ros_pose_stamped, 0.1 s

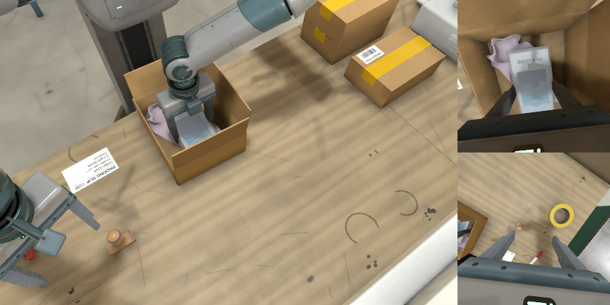R 621 -400 241, 0 1 -100, 34 -94 -1, 100. L 415 -55 31, 1 0 -100, 7 100 0, 87. Camera 885 -258 809, -40 27 -88, 57 82 -1
right_pose: {position: {x: 0.6212, y: -0.3999, z: 0.2409}, orientation: {x: -0.985, y: -0.175, z: -0.001, w: 0.003}}
right_gripper: {position: 0.1003}
left_pose: {position: {x: 0.4153, y: -0.0554, z: 0.0306}, orientation: {x: 0.035, y: 0.999, z: 0.002, w: 0.003}}
left_gripper: {position: 0.0869}

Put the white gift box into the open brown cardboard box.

right_pose: {position: {x: 0.6211, y: -0.4001, z: 0.2409}, orientation: {x: -0.985, y: -0.175, z: -0.001, w: 0.003}}
left_pose: {position: {x: 0.4113, y: -0.0566, z: 0.0308}, orientation: {x: 0.035, y: 0.999, z: 0.002, w: 0.003}}
left_gripper: {position: 0.0807}
